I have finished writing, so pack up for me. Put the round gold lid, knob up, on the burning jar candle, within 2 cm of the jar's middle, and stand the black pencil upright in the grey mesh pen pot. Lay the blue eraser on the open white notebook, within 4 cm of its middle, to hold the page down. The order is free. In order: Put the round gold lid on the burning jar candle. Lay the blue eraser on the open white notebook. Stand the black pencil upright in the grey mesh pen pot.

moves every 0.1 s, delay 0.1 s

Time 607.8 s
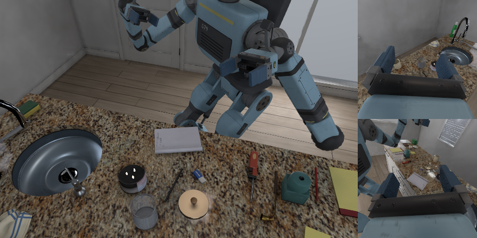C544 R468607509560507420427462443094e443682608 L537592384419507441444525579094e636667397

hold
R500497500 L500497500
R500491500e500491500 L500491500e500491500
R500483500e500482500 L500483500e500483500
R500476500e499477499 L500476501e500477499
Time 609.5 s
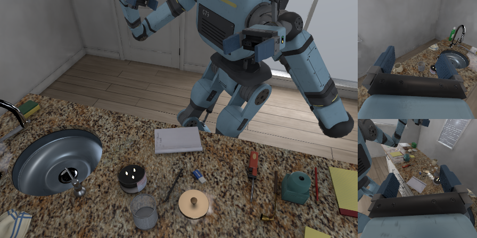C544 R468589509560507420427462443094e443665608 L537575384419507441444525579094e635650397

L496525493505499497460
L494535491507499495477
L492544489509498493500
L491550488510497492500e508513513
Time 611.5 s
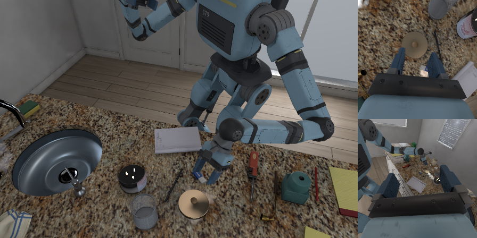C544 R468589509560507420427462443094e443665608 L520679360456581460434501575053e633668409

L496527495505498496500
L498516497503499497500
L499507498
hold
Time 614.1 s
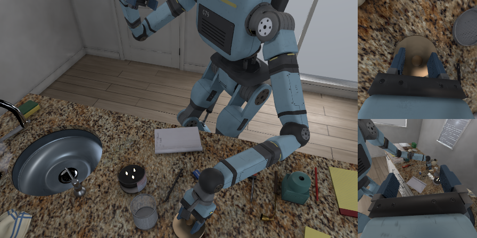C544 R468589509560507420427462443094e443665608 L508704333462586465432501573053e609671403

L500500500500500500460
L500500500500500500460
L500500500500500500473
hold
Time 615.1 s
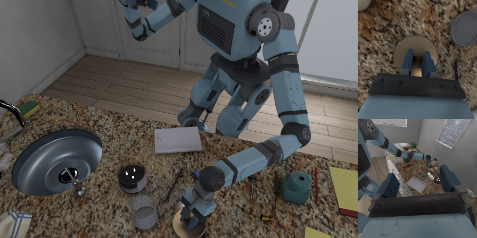C544 R468589508560507420427462443094e443665608 L508700333462586464432501573023e610670402

L500474500
L500484500
L500492499
hold
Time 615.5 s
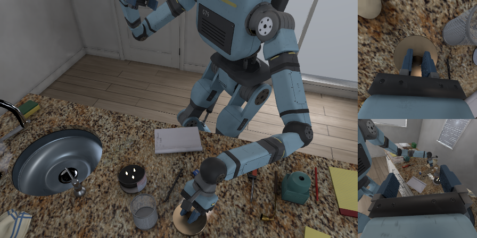C544 R468589509560507420427462443094e443665608 L508690333462586464432501573023e610668400

hold
hold
L500498506
L499496513500501500500
L496492523500503500500
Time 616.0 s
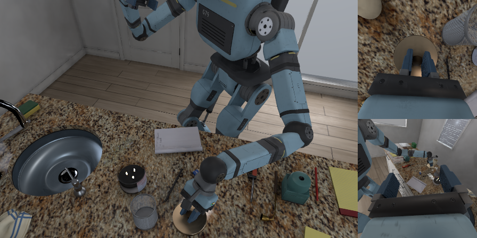C544 R468589508560507420427462443094e443665608 L508689334462586465432500573023e610667400

L494489532501504500500
L491487539501505500500
L487486543500506500500e499505504
L480487544500507500500e490507503
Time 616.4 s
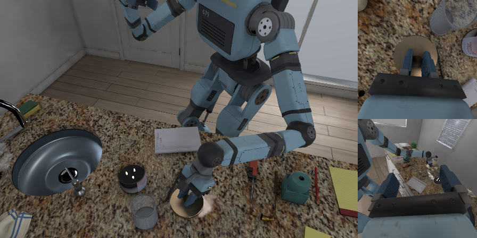C544 R468589509560507420427462443094e443665608 L505685347460586467436500577023e613668401

L473489542501507500500e482507502
L467491536501507500500e474506501
L463493532500508500500e468506501
L459495527500508500500e462506502
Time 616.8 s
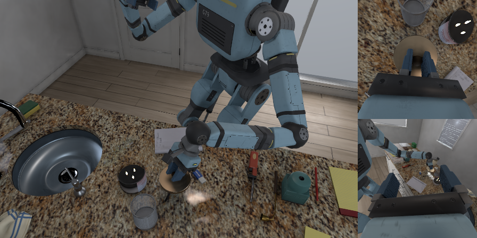C544 R468589509560507420427462443094e443665608 L494680365457586472445500583023e606671402

L455497522500507500500e458505503
L452500514500507500500e456502504
L452503507500507501500e456500505
L456504502500506501500e460499504
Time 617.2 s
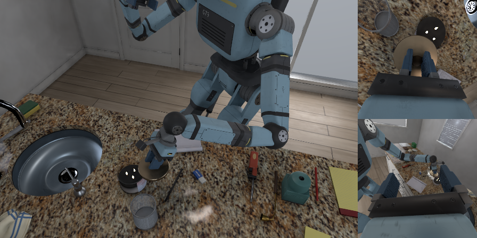C544 R468589509560507420427462443094e443664608 L471679375454586477456500590023e583673404

L462505499500504501500e466497504
L474503498500503501500e476497503
L485501498
L494501499
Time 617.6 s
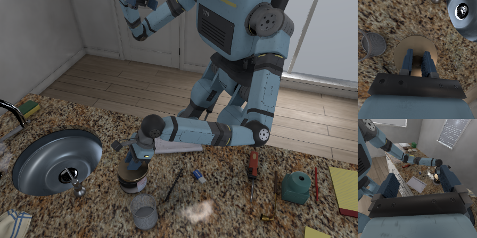C544 R468589508560507420427462443094e443665608 L457681375453586480461500592023e572672405

hold
L500500500
L500500500
L500501500
L500504499
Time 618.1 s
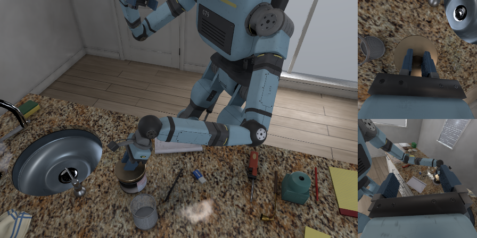C544 R468589509560507420427462443094e443665608 L456681375452585480462500592023e571672405

L500507499
L500509500
L500508500
L500507500
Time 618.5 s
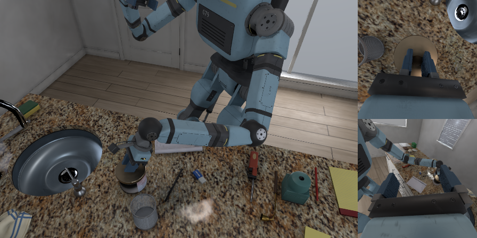C544 R468589509560507420427462443094e443665608 L456684375452586480462500592023e571672406

L500507500
L500507500
L500507500
L500507500
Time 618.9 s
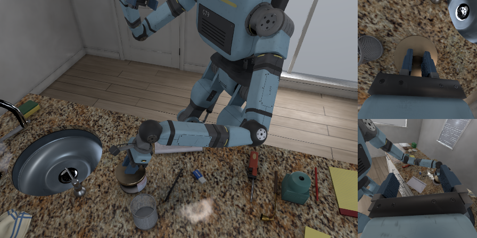C544 R468589509560507420427462443094e443665608 L456686375452585480461499592023e572673406

hold
hold
hold
L500501499500500500526
hold
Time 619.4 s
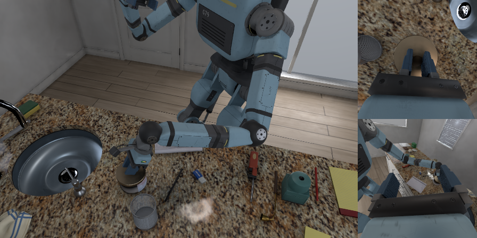C544 R468589509560507420427462443094e443665608 L455687375452585480462500592023e572673407

hold
hold
hold
hold
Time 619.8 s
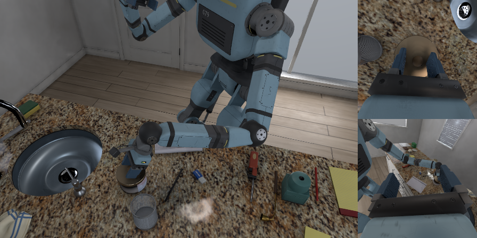C544 R468589508560507420427462443094e443665608 L455688374452585480462500592049e572673407

L502494501
L505487503
L509476504
L511468505500500500540
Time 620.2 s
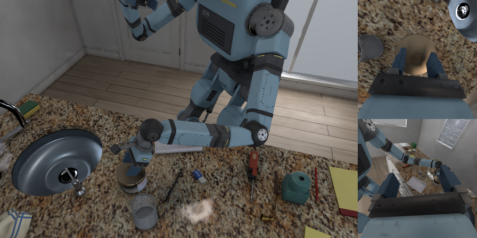C544 R468589508560507420427462443094e443665608 L457684375452585480462500592049e573673406

L512468505500500500540
L513477504500500499540e506497496
L520491502501499499520
L529504503501498499500
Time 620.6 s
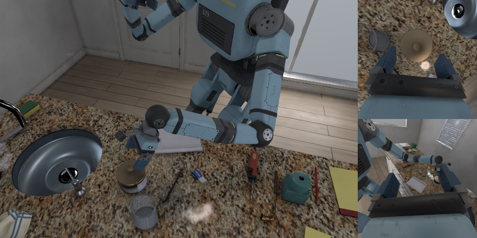C544 R468589509560507420427462443094e443665608 L463672377452586480461500592089e575670403

L539512504501497499500
L546516504501497498500
L548518504501497498500e549505503
L548518504501497498500e550503505
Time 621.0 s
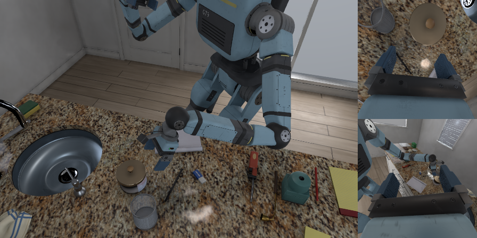C544 R468589509560507420427462443094e443665608 L481677379455587479457500590090e592672402

L549519505501497498500e551500506
L549519505501497498500
L549518504501497498500
L548518504501497498500
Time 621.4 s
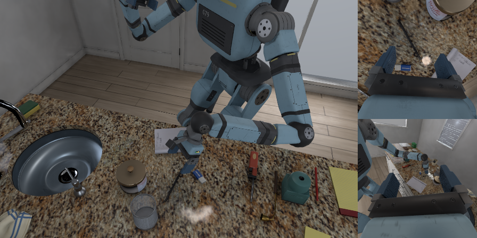C544 R468589509560507420427462443094e443665608 L503685381458588478453500588090e615672405

L544517504501497498500
L539515503501497498500e538493513
L528511502
L516506502500499499500
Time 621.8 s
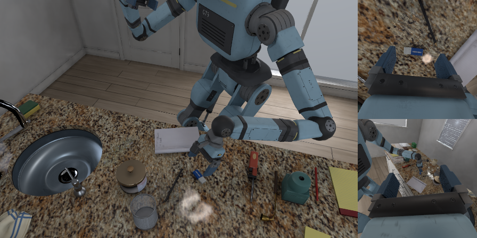C544 R468589509560507420427462443094e443665608 L521692383461589478449500586090e635668410

L507503501
hold
L500500499
hold
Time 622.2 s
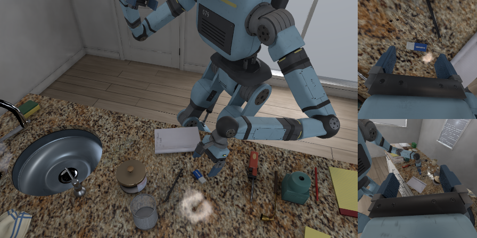C544 R468589509560507420427462443094e443665608 L524693383462590477449500586090e639667412

L500501500
L498505499
L496510498500499500500
L493518496
